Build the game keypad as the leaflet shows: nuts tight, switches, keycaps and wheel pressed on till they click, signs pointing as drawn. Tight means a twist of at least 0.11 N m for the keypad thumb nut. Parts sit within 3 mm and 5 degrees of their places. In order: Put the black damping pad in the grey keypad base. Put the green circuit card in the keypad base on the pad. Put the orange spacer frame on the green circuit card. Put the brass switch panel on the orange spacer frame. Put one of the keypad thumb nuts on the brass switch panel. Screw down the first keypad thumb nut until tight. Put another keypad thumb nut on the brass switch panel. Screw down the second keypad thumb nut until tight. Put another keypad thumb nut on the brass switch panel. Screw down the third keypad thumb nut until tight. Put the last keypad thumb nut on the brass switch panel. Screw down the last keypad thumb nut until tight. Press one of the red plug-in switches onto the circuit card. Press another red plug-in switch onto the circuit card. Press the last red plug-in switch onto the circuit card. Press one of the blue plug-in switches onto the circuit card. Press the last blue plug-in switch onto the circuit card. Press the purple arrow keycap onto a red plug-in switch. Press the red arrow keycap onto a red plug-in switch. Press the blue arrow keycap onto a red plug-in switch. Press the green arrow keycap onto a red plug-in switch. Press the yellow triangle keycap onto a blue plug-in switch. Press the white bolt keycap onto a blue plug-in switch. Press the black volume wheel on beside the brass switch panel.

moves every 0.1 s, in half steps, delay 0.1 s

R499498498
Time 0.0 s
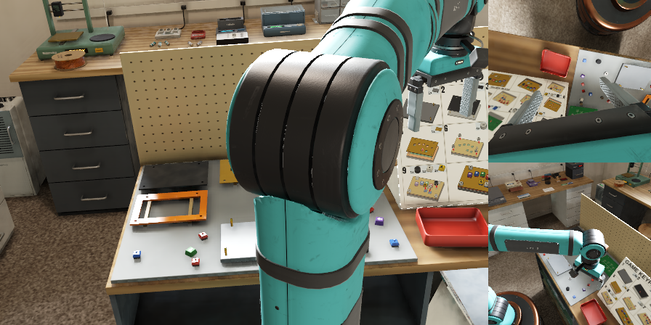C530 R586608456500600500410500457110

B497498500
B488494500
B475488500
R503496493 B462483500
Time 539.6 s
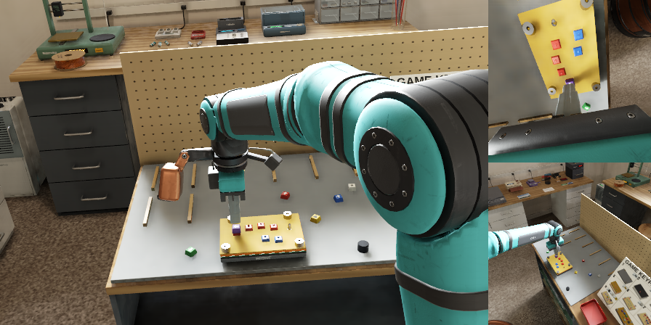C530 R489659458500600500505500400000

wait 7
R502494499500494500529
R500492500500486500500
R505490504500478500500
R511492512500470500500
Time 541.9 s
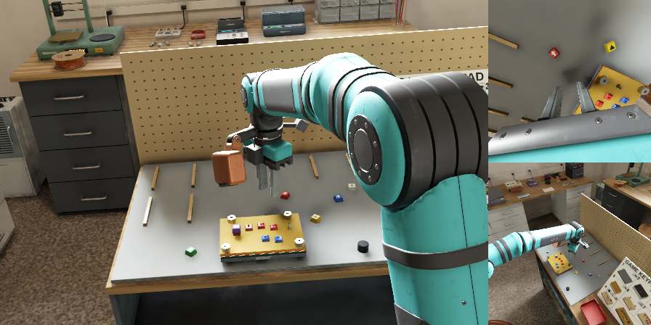C530 R508660487499600499565500424029

R536510548502458499500
R528514536502458499500
R518526526502458499500
R513532518502460499500
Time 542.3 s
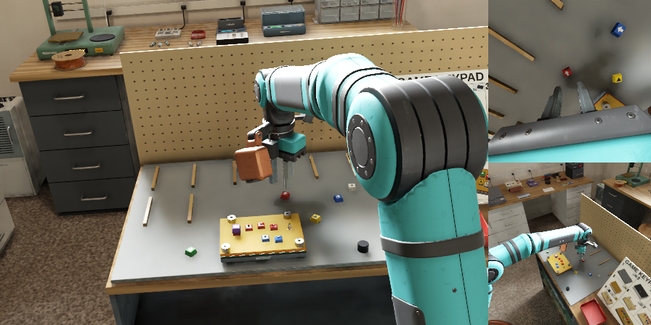C530 R515662496500600500582500443029

R506534513500466500500
R505530507500474500500
R502520503500484500500
hold
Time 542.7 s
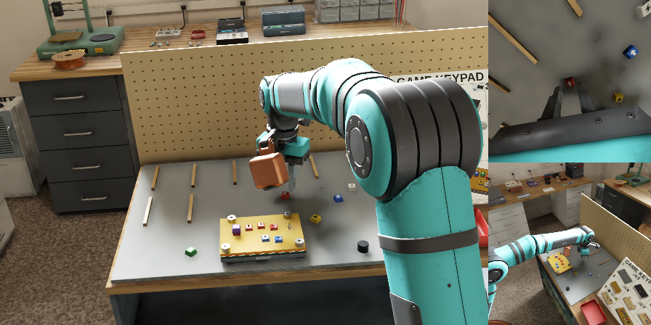C530 R517667498500600500591500458029

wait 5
R498496497
hold
hold
hold
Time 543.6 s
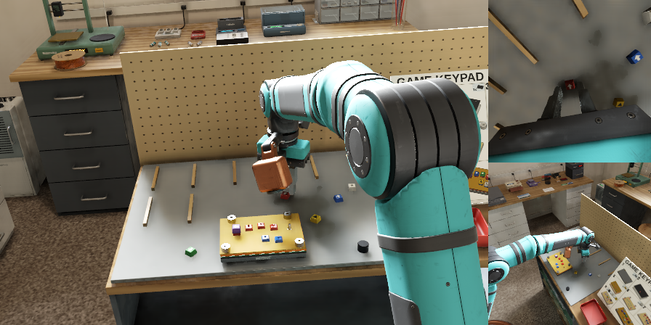C530 R517668498500600500592500460029

R499496498
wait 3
R502498499
R502502499
R503506500
R503508500500502500500
R502512499
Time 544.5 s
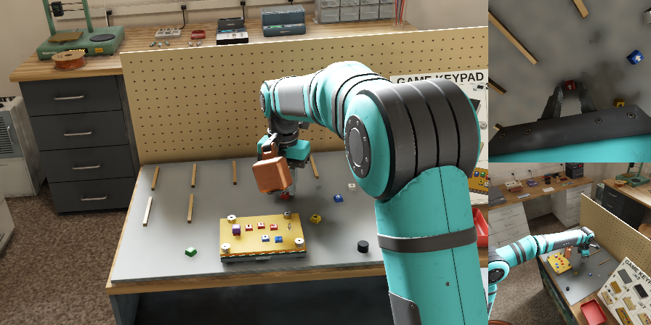C530 R517669498500600500592500460029

R502512499
R502512499
R503508498
hold
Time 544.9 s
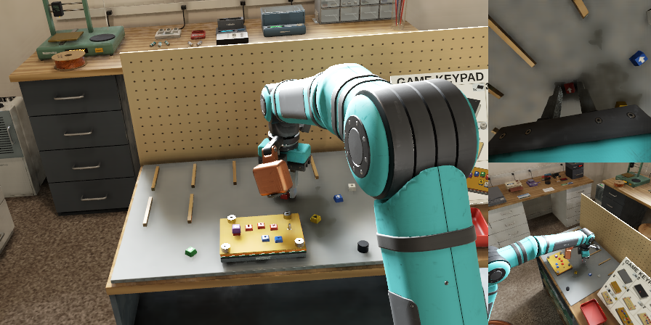C530 R517671499500600500591500459029

hold
R500500497
R499498498500500500493
hold
hold
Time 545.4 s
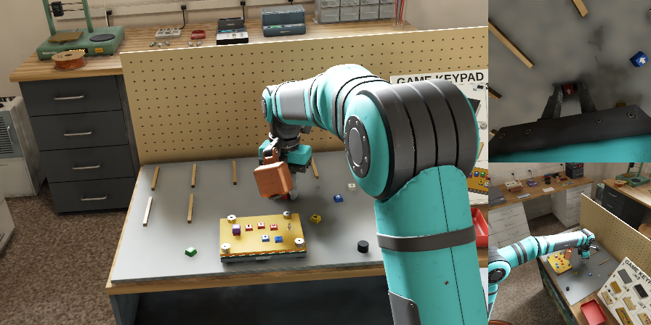C530 R517672499500600500591500459022

R500498497500500500493
R500498497
R500498497500500500493
hold
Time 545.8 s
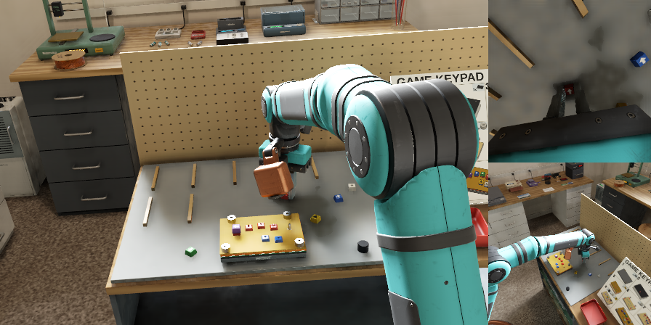C530 R518672499500600500591500459017

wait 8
R499486498502506499500
R499474496502512499500
R499456496502522499500
R498444497500530500500
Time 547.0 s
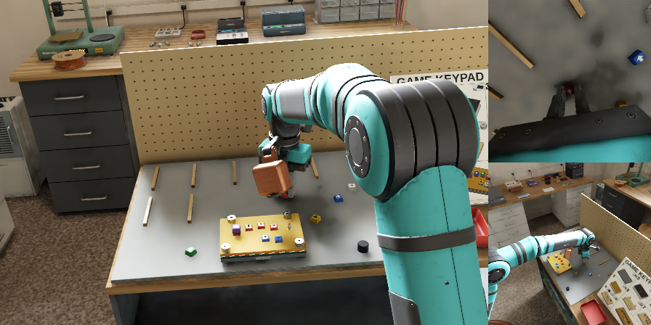C530 R518669498500600500589500455017

R497440500500536500500
R496446501500540500500
R497462495500542500500
R497474485500542500500
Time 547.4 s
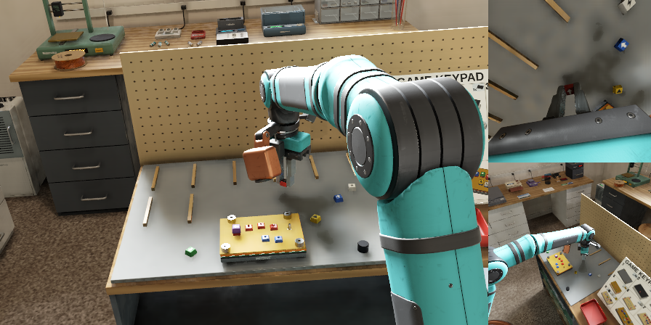C530 R517662499500600500580500440017

R491484467501542502500
R487486448501542502500
R482490427501542502500
R481492411500542500500
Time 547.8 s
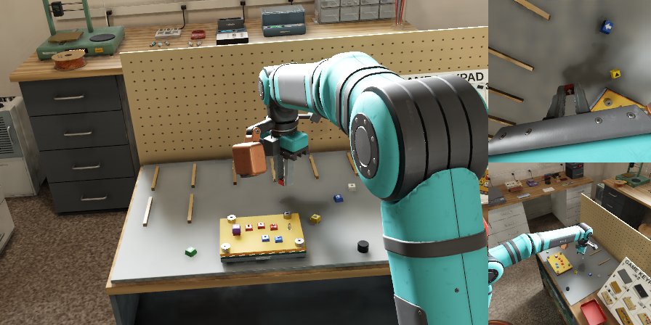C530 R516659493500600500562501422017

R480496399500542500500
R482498395500542500500
R482496395498542501500
R483496399498542501500
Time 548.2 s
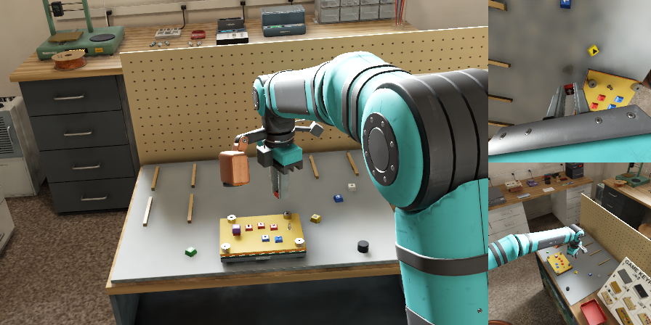C530 R513659478500600501543501410017

R484494408498542501500
R484496418500542500500
R485502434500540500500
R487512450500538500500
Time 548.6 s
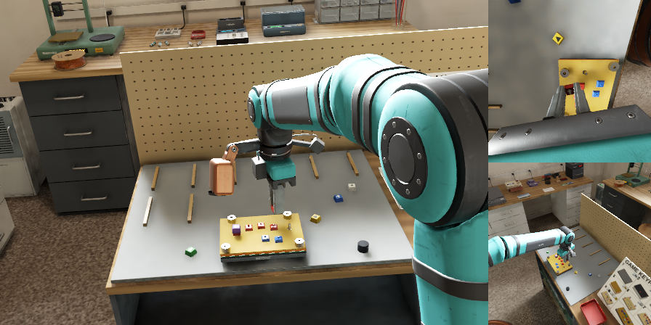C530 R510659466500600500525500403017

R491516470498534501500
R495520482498526501500
R496514491500516500500
R498508494500508500500
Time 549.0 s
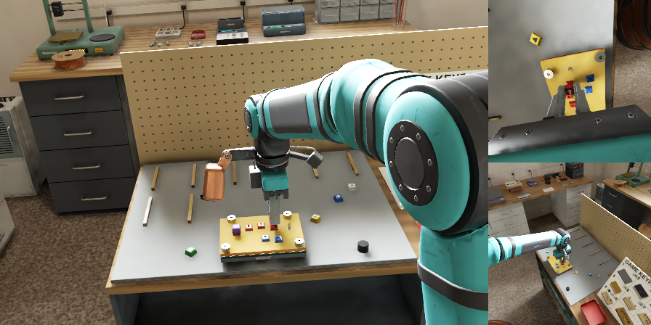C530 R509662461500600500507500400017

hold
R500498497
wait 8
R502500499
hold
R502502499
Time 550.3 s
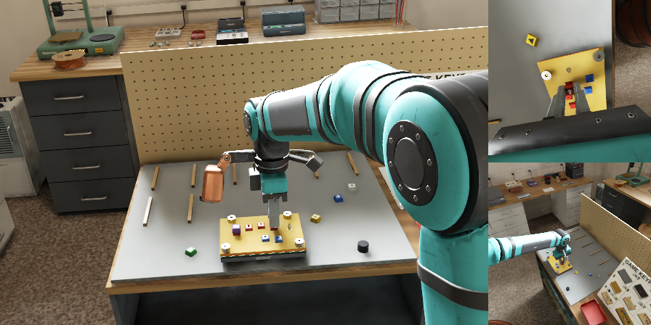C530 R509663461500600500505500400017

R500502500
R500504500
R499506498
R500506497
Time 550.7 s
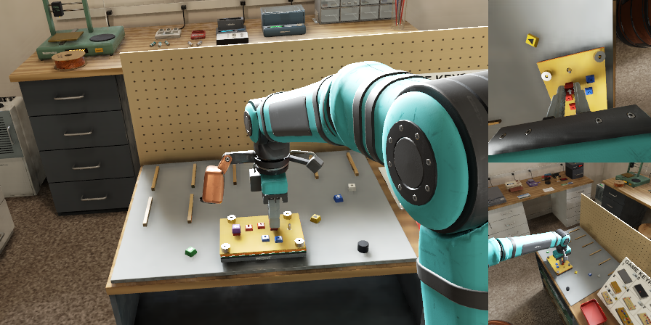C530 R509663461500600500505500400017

R500506497
hold
R500506497
R502508499
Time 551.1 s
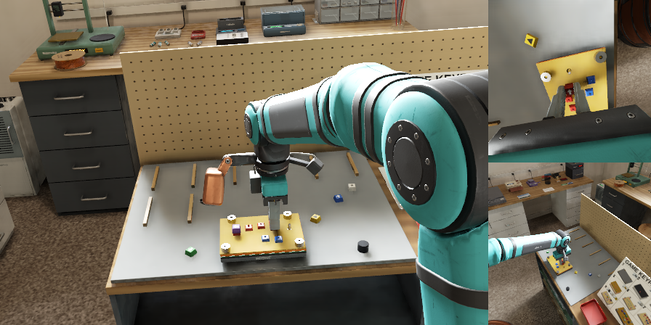C530 R509664461500600500505500400017

R502510499
R502512499
R502512499
R502514499
R502516499
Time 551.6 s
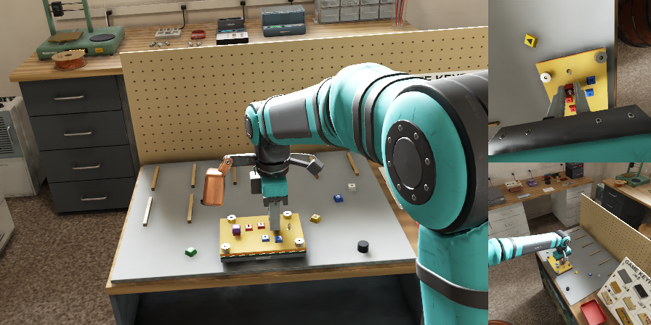C530 R509665461499600500505500400017

R500520497
hold
hold
hold
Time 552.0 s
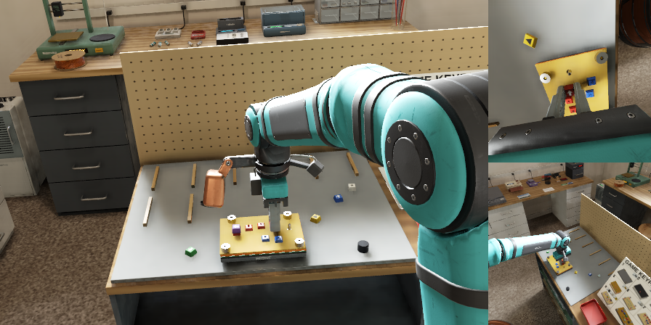C530 R509665461500600500505500400018

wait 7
R499510498
R499508498
R500504500
R500504500500502500515
R500502500500502500510
hold
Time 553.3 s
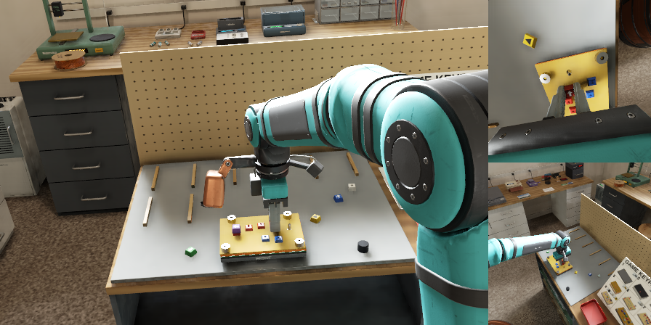C530 R509666461500600500505500400028

hold
hold
R500492497
R500488497
R500482497
